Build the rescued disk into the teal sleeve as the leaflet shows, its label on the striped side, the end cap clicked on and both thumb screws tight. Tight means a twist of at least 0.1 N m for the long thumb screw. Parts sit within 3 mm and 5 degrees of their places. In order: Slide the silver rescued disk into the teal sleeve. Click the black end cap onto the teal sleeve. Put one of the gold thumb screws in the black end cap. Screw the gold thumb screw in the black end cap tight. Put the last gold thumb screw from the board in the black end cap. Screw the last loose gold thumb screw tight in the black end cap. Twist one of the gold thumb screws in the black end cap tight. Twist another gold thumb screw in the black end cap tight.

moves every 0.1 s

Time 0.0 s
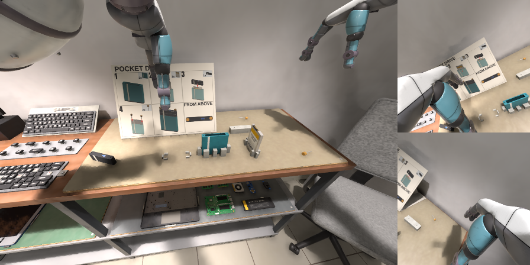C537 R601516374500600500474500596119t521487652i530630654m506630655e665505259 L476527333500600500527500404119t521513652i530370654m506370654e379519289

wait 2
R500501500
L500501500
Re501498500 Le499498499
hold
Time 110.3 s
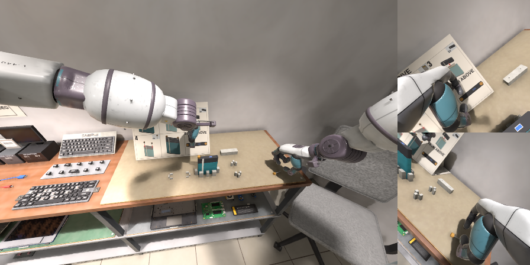C537 R599629354500600500466500594008t525537632i527576633m509554591e634473287 L491610378499600499494499400013t524466633i526418635m509446593e395509303

L497508507501518498500
L499503504501509498500
L500502502
L500500501500501499500
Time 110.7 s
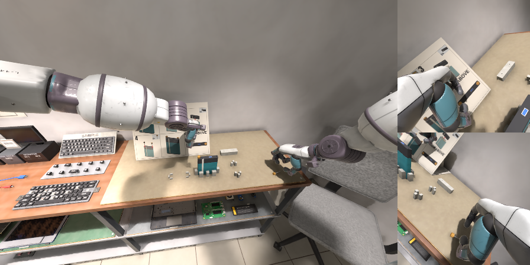C537 R599629354500600500466500594012t524535633i526581635m509554593e634474287 L490612380500600500478500403013t524466633i526418635m509446593e392512301

hold
hold
R498505500500501500500
R495511499500502500500
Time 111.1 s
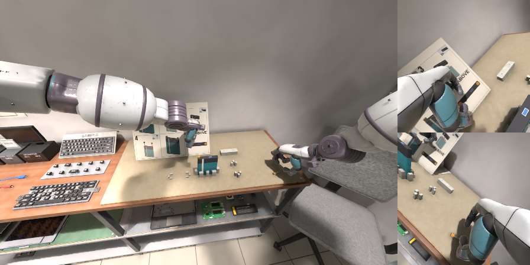C537 R598630355500600500467500594013t524535633i526581635m509554593e634474288 L490612380500600500477500403013t524466633i526418635m509446593e391512301

R492520498499504500500
R491525499500505500500
R492525499
R495520500500502500500
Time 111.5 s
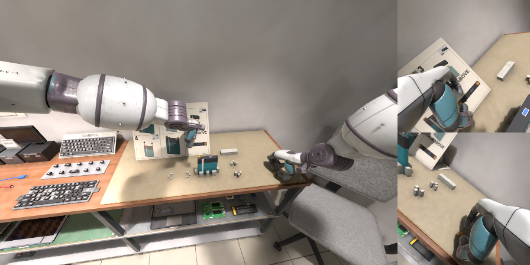C537 R595639354500600499472501596013t524535633i526581635m509554593e630479298 L490612380500600500477500403013t524466633i526418635m509446593e392512301

R499514499
R500508499e503509503
R500504499 L500500499
hold
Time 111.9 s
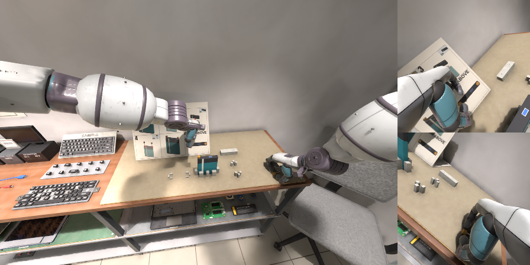C537 R595643353500600499473501596013t524535633i526581635m509555593e630482301 L490612380500600500477500403013t524466633i526418635m509446593e391512301

hold
Rt500502500i500499500
Rt500505500i500496500
hold
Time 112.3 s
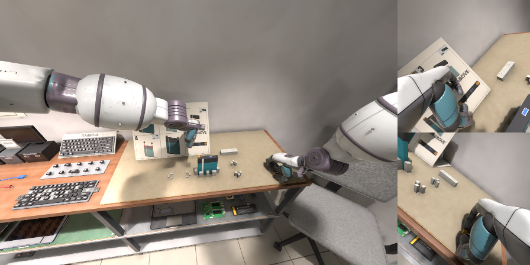C537 R595643353500600499473501596008t524538633i526579635m509554593e630482300 L490612380500600500477500403013t524466633i526418635m509446593e391512301

Ri500496500
Ri500496500
Ri501496500
Rt500502500i501496500
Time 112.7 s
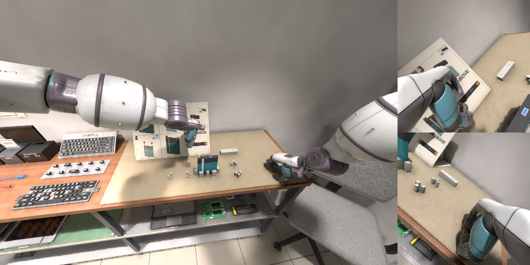C537 R595643353500600499473501596004t524540633i527575635m509554593e630482300 L490612380500600500477500403013t524466633i526418635m509446593e391512301

Rt500503500i500496500
Rt500504500i500496501
Rt500504500
Rt500501499i500499499
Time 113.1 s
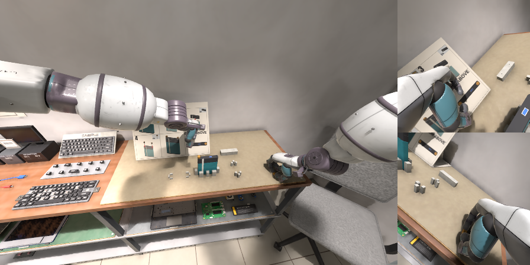C537 R595642353500600499473501596000t524543634i527572636m509554593e630482300 L490612380500600500477500403013t524466633i526418635m509446593e391512301

Rt501505497i501495497m500500497
Rt501510494i502490494m500499496
Rt502511495m500500496
Rt502512495i502489495m500500496
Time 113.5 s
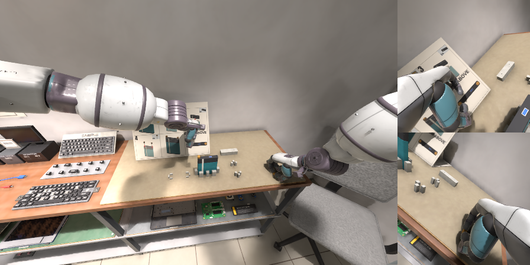C537 R595643353500600499473501596000t524544632i527570634m509554588e630482300 L490612380500600500477500403013t524466633i526418635m509446593e391512301

Rm500500496
Rm500500496
Rt501510496i502490495m500500496
Rt501509496i502491495m500500496
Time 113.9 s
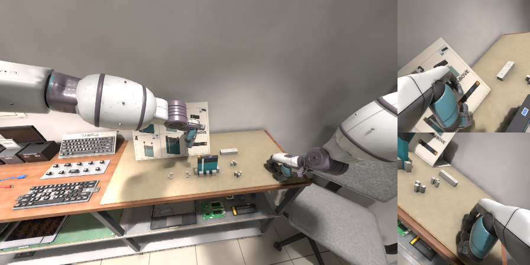C537 R595643353500600499473501596000t524545633i527570635m509554584e630482300 L490612380500600500477500403013t524466633i526418635m509446593e391512301

Rt501508497i502492496m500500496
R500497500t501507497m500501497
R500492500i501493496m500501498
R499482501500500501500
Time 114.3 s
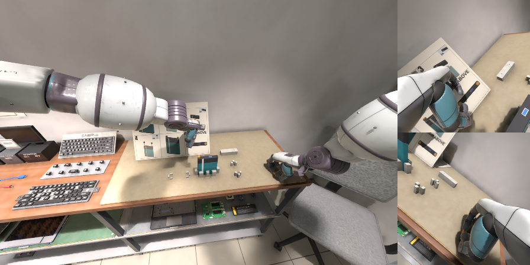C537 R595641353500600499473501596000t524544633i528570635m509555579e630481300 L490612380500600500477500403013t524466633i526418635m509446593e391512301

R496470500500500502500t501506497
R489459501498500506500
R479453501495499512500e517481457
R471454502493499518500e533498449
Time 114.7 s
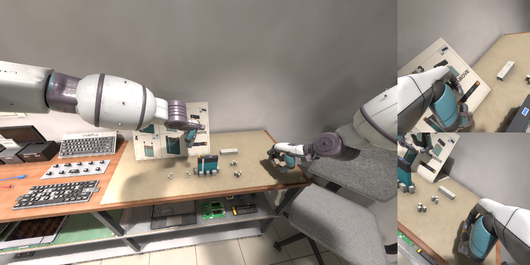C537 R590627354491600497472501596000t524544633i527570635m509555579e633472288 L490612380500600500477500403013t524466633i526418635m509446593e391512301

R469461503493499520500t501507497e548521447
R469469503492499520500e558545450
R468472504492499521500e557558456
R463470504491499524500e550568466
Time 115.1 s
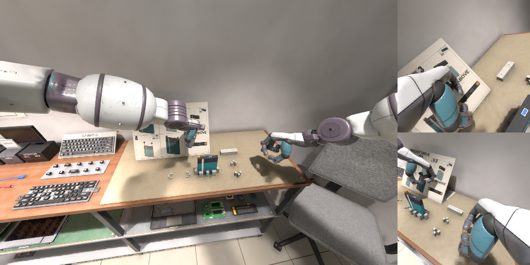C537 R574610354462591485470503595000t524544633i527570635m509555579e651484269 L490612380500600500477500403013t524466633i526418635m509446593e391511301

R455466503490499527500e543575475
R450462504489499529500e533577487
R443462504487499533500e524580500
R438464505485499536500e516583511
